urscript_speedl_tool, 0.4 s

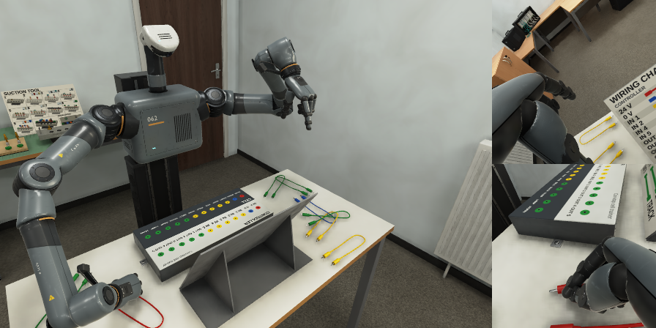R -362 742 602, -52 74 42, 74 15 65, 0, tips 12 49 121, 23 45 122, 6 44 74, -13 40 66. L 169 309 897, 0 100 0, -63 0 77, 71, tips 17 13 122, 29 -105 124, 6 -44 75, -13 -40 67. Base. Camera 763, 1 46 89, 100 -2 0

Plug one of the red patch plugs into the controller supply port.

speedl(in_tool([0.042, -0.007, -0.048, 0.00, 0.00, 0.00]), a=5) # right
rq_move(255) # right
set_thumb([0.006, 0.059, -0.035]) # right
set_index([-0.006, -0.059, -0.038]) # right
set_middle([0.000, 0.002, -0.010]) # right
set_ring([0.000, 0.001, -0.012]) # right
speedl(in_tool([0.000, 0.000, 0.000, 0.00, 0.00, 0.00]), a=5) # left
rq_move(67) # left
set_thumb([0.000, 0.000, 0.000]) # left
set_index([0.000, 0.000, 0.000]) # left
set_middle([0.000, 0.000, 0.000]) # left
set_ring([0.000, 0.000, 0.000]) # left
set_base([0.000, 0.000, 0.000])
